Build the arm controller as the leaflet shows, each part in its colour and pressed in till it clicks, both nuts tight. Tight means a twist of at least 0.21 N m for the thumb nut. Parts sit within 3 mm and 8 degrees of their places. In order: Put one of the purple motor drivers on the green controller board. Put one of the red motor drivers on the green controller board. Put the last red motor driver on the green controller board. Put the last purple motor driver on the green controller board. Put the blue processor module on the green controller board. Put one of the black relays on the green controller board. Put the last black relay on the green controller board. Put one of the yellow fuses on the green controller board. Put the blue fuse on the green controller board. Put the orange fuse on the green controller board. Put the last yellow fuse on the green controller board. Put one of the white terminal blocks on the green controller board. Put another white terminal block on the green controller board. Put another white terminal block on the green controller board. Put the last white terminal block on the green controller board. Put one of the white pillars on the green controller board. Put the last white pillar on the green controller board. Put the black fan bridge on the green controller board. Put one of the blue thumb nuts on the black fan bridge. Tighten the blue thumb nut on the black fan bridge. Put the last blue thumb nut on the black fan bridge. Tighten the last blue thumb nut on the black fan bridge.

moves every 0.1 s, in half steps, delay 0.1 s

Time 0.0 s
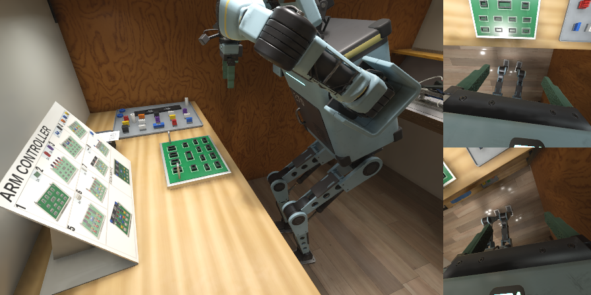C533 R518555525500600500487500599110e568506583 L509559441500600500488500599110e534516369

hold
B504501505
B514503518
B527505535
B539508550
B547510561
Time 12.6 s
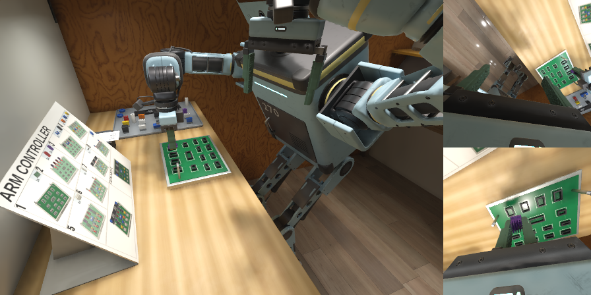C533 R463599396500600500475500597021e454547475 L528539348500600500416501554110e581517303

R504546489500490500500
R500526500
hold
hold
R500500500
hold
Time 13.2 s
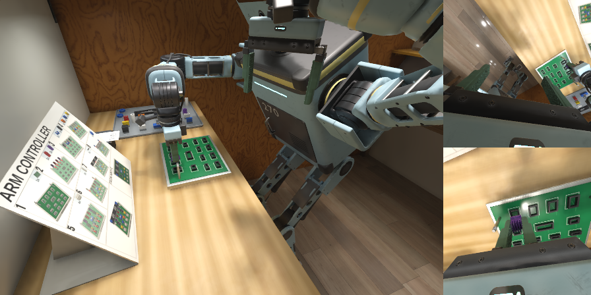C533 R464607394500600500468500595021e455552470 L528539348500600500416500554110e581517303

hold
R503522495500498500500
R505540491499496502500
R503536495499496502500
R501518498
R500516500
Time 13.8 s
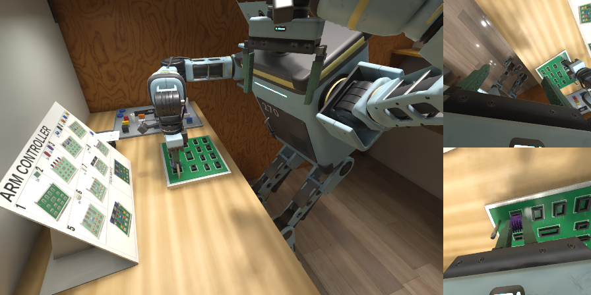C533 R465614392499600500466500594021e455555469 L528539348500600500416500554110e581517303

R500522500
R500524500
R500528500
R500528500
hold
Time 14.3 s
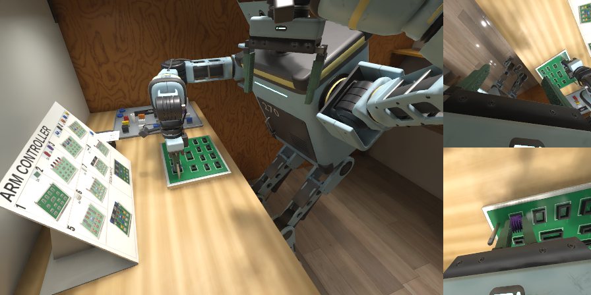C533 R465617392499600499466500594021e455557469 L529539348500600500416500554110e581517303

R500514500
R500506500
R500504500
hold
hold
R500500500
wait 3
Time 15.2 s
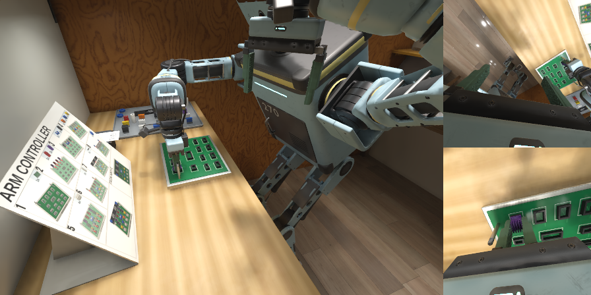C533 R465617392499600500466500594021e455557469 L528539348500600500416500554110e581517303

R500500500500500500510
hold
hold
hold
R500496500
R500484500
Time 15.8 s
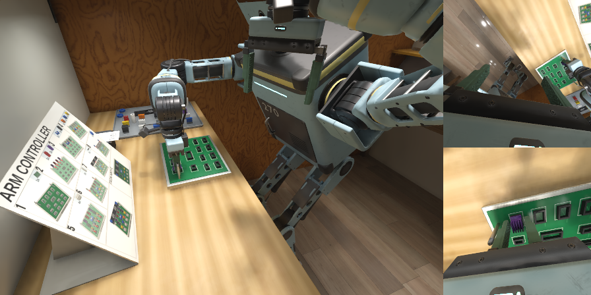C533 R465617392499600500466500594031e455557469 L528539348500600500416500554110e581517303

R502468501
R502448501498504499500
R498434512501512498500
R490430538501528498500
R484442566500540500500
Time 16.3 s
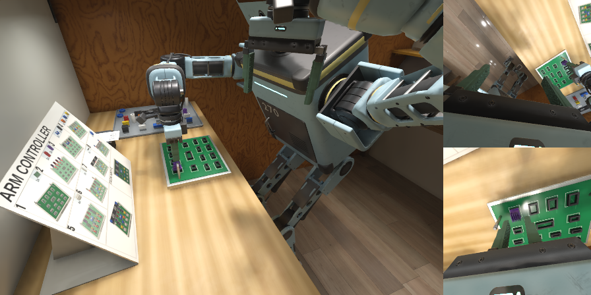C533 R465604394500600500472500596031e455552471 L528539348500600500416500554110e581517303

R481470588500544500500
R482492599501546498500
R479502605501546498500e501496601
R479504605500546500503
R480504603500546500500
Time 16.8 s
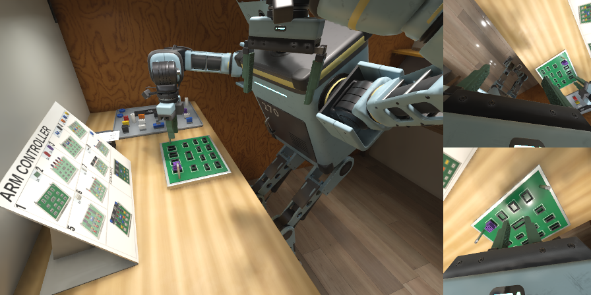C533 R459599420500600499515501599032e453548494 L528539348500600500416500554110e581516302

R480504603503544499500
R477504604503544499500
R478504602501544498500
R479504605501546498500
R479502605500546500503e550500592
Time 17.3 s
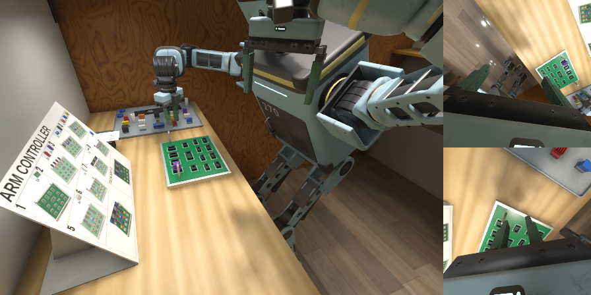C533 R453600448500600500555500584034e460550523 L528539348500600500416500554110e581516302

R480502603502544501500
R480504603502544501500
R480508603501546498500
R482518595501544498500
R484542578500542500500
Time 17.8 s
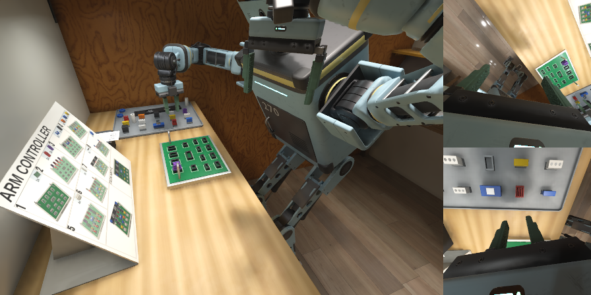C533 R447601476501600499585500553037e475552546 L528539348500600500416500554110e582516302

R489558553502534501500
R494556527502520501500
R498542508500508500500
hold
R500504500
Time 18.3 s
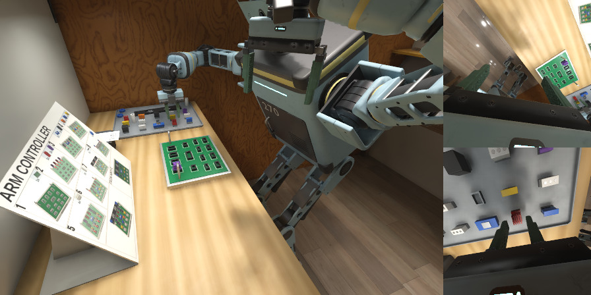C533 R445614486501600500594499533037e483555553 L528539348500600500416500554110e582516302

hold
hold
hold
R501516498502500501500
R501532498
R500534500
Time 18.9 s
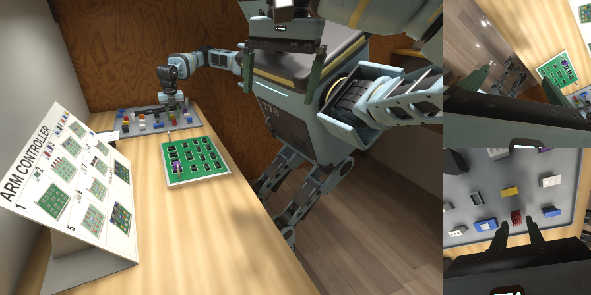C533 R445616485500600500594500533037e483555553 L528539348500600500416500554110e582516302

R499526502
R500516500499500502500
hold
hold
R500500500500500500475
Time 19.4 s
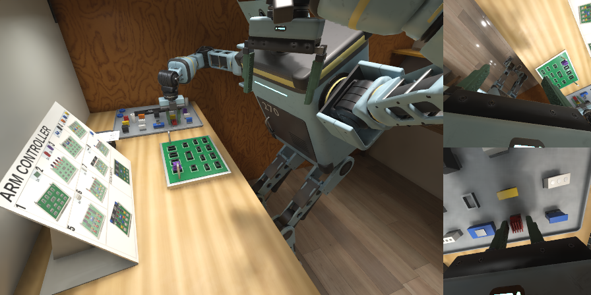C533 R445621486500600500594500533037e482557553 L528539348500600500416500554110e582516302

hold
hold
hold
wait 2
R500490500
R500476500
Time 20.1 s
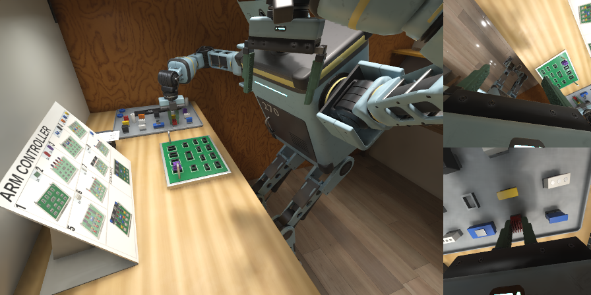C533 R445621486500600500594500533021e482557553 L528539348500600500416500554110e582516302

R498454499500496500500
R501434494500490500500
R505420475501476498500
R508418452501460498500e465480472
R511442426500450500500e449478451
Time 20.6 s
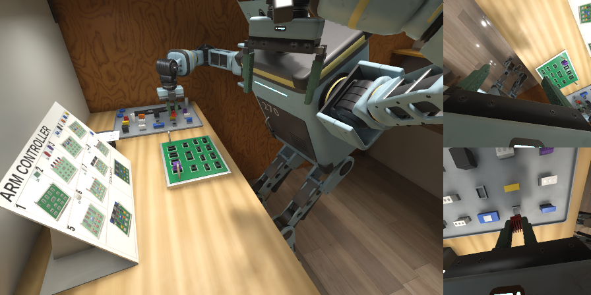C533 R445607483499600500591501542021e481554552 L528539348500600500416500554110e582516302

R517470404500448500500e441484438
R520490394501450498500e436488426
R519496392500450500500e439488416
R520500394498450499500e445492413
R521500393498450499500
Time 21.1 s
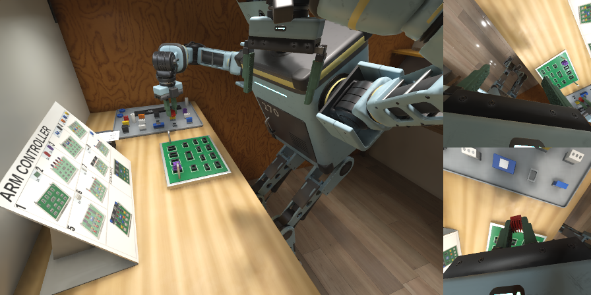C533 R450598459499600501561500579021e466550534 L528539348500600500416501554110e581516303

R521502393500450500500
R519500392500450500500
R520502394498450499500
R520502394498450499500e479494397
R520504394498450499500e486496396
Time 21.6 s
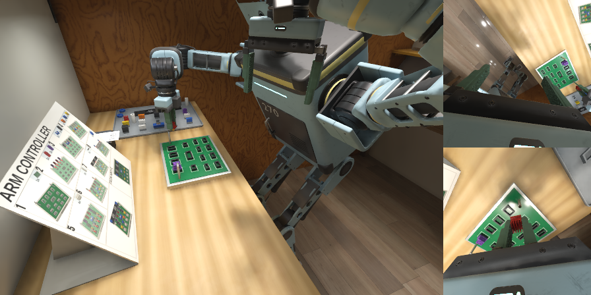C533 R456599429500600501518499598021e454549506 L528539348500600500416501554110e581517303

R519512399499452502500e493502400
R517536416499454502500e498518417
R511558440500458500500e501530441
R506562469498472499500e501532469
R501548489497486501500
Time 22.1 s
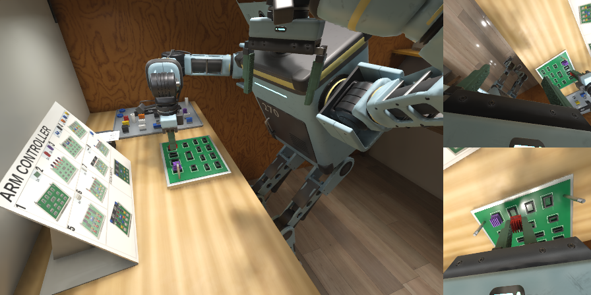C533 R461606405500600501473499596021e453552482 L528539348501600500416501554110e581517303

R498528499
R500510500
hold
hold
R499500502
hold
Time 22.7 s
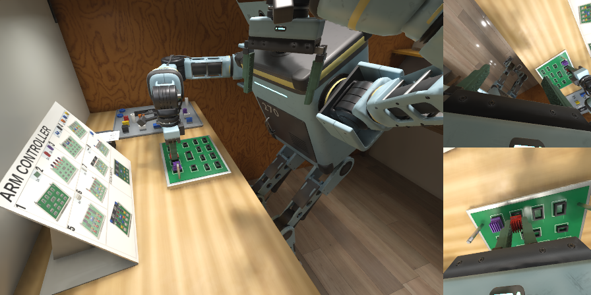C533 R461613403500600500467500594021e453556481 L528539348500600500416500554110e581517303

hold
hold
R502506501501498498500
R502512501
R502518501
R500522500
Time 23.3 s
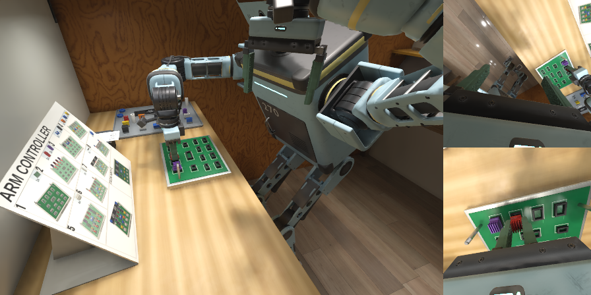C533 R461614404501600500467500594021e453556481 L528539348500600500416500554110e581517303

R499524502
R499528502
R499528502
hold
R499514502
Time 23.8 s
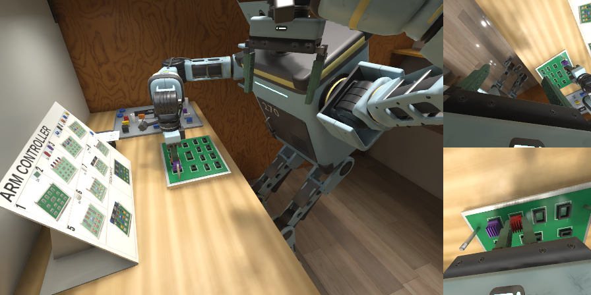C533 R461617404500600500467500594021e453558481 L529539348500600500416500554110e581517303

R499506502
R499504502
hold
hold
R500500500500500500500
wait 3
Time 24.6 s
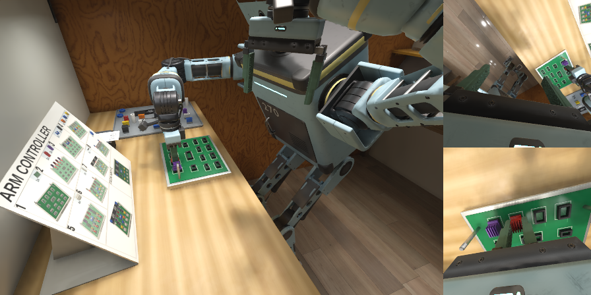C533 R461617404500600500466500594021e453558481 L528539348500600500416500554110e581517303

R500500500500500500510
hold
hold
hold
R500496500
R500484500
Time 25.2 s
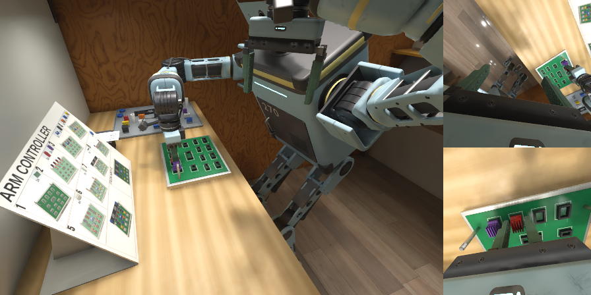C533 R461617404500600500466500594031e453558481 L528539348500600500416500554110e581517303

R499468502
R498448504501504498500
R487442516503510499500
R463456541502522501500
R445478566500532500500
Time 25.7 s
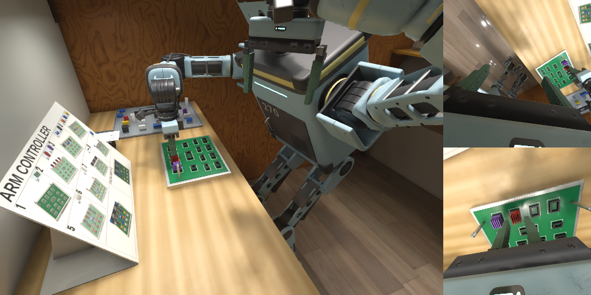C533 R460607405500600500470500595031e453553482 L528539348500600500416500554110e581517303

R437492577500538500500
R434498578500538500500
R434500578500536500500
R436500579500536500503e511494568
R436500579500536500500
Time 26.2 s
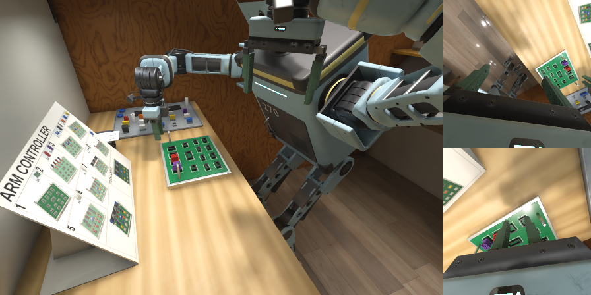C533 R443604425500600500503500600031e453552502 L528539348500600500416500554110e581517303

R434498578502536501500
R434500578502538501500
R435500576500538500500
R437498577500536500500
R437498577502536501500
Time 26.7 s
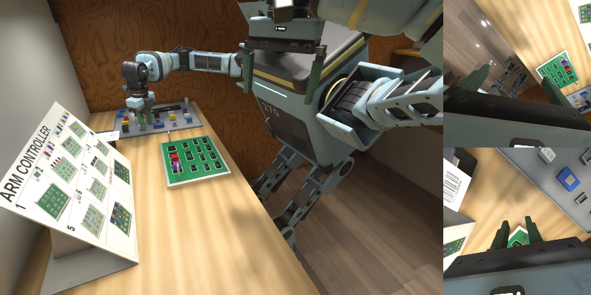C533 R425604446501600500538500593034e457552516 L528539348500600500416500554110e581517303

R437500577502536501500
R434500578501536503503e510494524
R434500578501536503500
R436498579500536500500
R437500577500536500500
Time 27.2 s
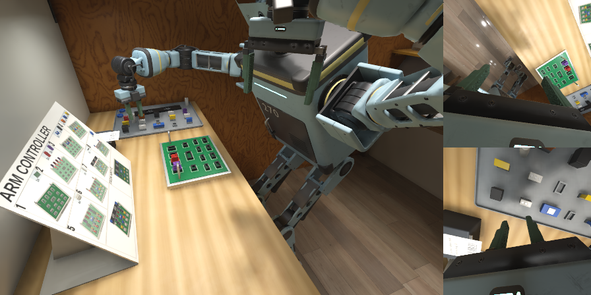C533 R406603467500600500567500574037e460552523 L528539348500600500416501554110e581517303

R435500576502536501500
R435500576502536501500
R438502575502536501500
R441510573501536503500
R452520558501530503500
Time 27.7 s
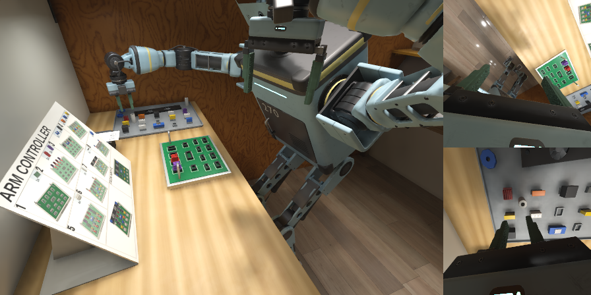C533 R389603488501600500588499547037e458553520 L528539348500600500416500554110e581517303

R470532534502518501500
R488534509502506501500
R497522501
hold
hold
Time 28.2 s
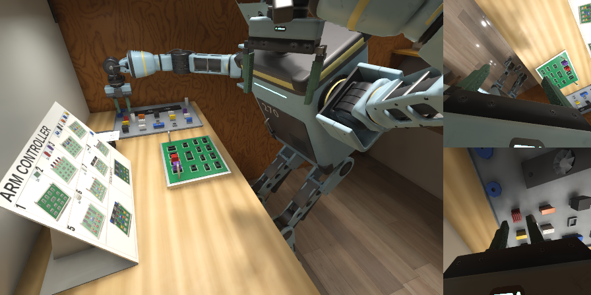C533 R381610496500600500594500533037e456555515 L528539348500600500416500554110e581517303

hold
hold
R497524501
R495546502499500502500
R497552501
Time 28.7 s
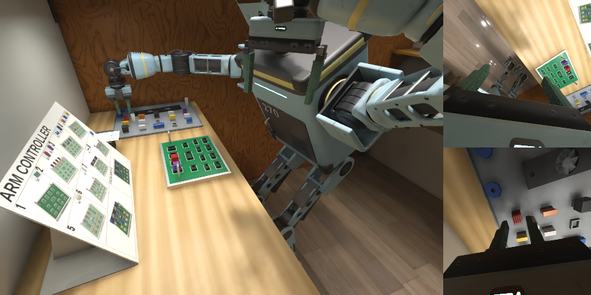C533 R381614496500600501594500533037e456556515 L528539348500600500416500554110e581517303

R500542500
R500524500
hold
hold
R501498498500500500475
hold
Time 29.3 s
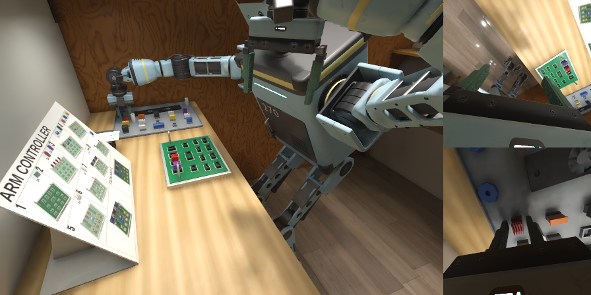C533 R381621497499600500594501533037e456560514 L528539348500600500416500554110e581517303

R500500500
hold
hold
hold
R500490500
R500478500
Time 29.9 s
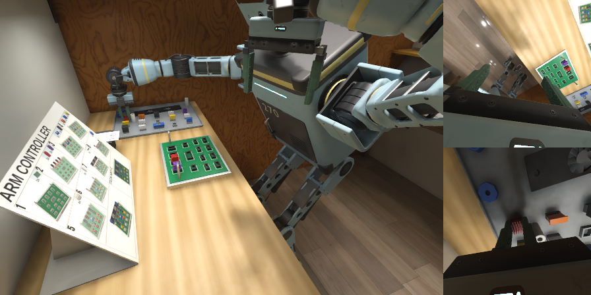C533 R381621496499600500594501533021e456560514 L528539348500600500416500554110e581517303

R501456498500498500500
R504438493498494499500
R520434477498482499500
R539442455500468500500e511468534
R554462439501464498500
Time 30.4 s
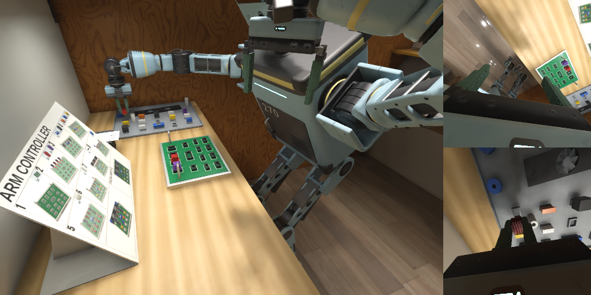C533 R383608494499600499592501539021e457555517 L528539348500600500416500554110e581517303

R564482430499464497500
R566496427499464497500
R566494427498462499500
R567492425498462499500
R567494425498464499500
